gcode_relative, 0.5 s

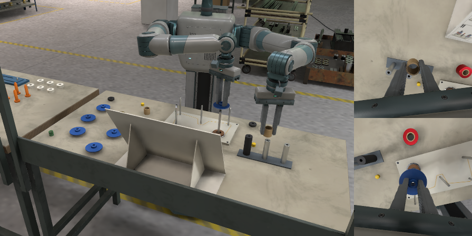R 552 145 177, 0 1 -100, -57 -82 -1, 23. L 759 330 180, 0 0 -100, 15 -99 0, 31. Base. Camera 1822 189 787, -86 -16 -48, -20 98 2

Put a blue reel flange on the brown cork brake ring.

T1 G91 G1 X-0.1 Y-1.0 Z-22.6 A-0.5 B0.2 C0.0 S13.4
T2 G91 G1 X0.0 Y0.0 Z0.0 A0.0 B0.0 C0.0 S24.3
